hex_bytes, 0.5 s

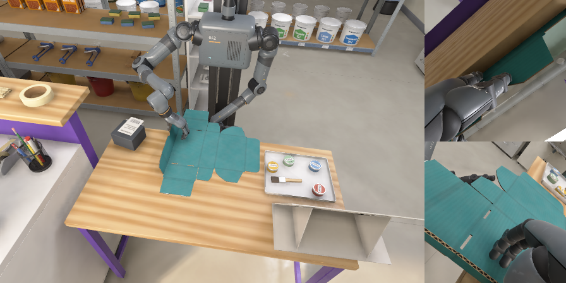R -147 924 917, -14 99 2, 98 14 -11, 50, tips 17 13 123, 27 80 125, 6 80 124, -16 80 121. L 79 938 1040, -2 -100 -3, 20 -3 98, 47, tips 71 -87 86, 34 -146 92, 6 -155 99, -22 -148 93. Base. Camera 1752, 3 73 68, 100 -3 0

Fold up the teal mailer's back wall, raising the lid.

7F383F8617427EE81F7B17FF80280C8008008008008008008008008008687E08168017FF7E4813800800800800800800800808813800800800800800800
